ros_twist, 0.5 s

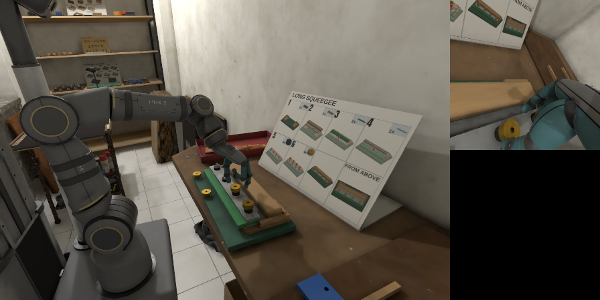R 378 18 942, -1 -2 -100, 61 -79 1, 27, tips 13 12 105, 13 67 105, 5 37 63. Base. Camera 204 -505 1280, 24 88 -40, 96 -29 -5

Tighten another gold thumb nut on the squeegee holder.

twist: {linear: {x: -0.008, y: 0.006, z: -0.030}, angular: {x: 0.02, y: -0.02, z: 0.10}}
gripper: {position: 0.016}
thumb: {thumb_x: 0.000, thumb_y: 0.014, thumb_z: -0.001}
index: {index_x: 0.001, index_y: -0.018, index_z: 0.001}
middle: {middle_x: 0.000, middle_y: 0.000, middle_z: 0.000}
cmd_vel: {linear: {x: 0.000, y: 0.000}, angular: {z: 0.000}}
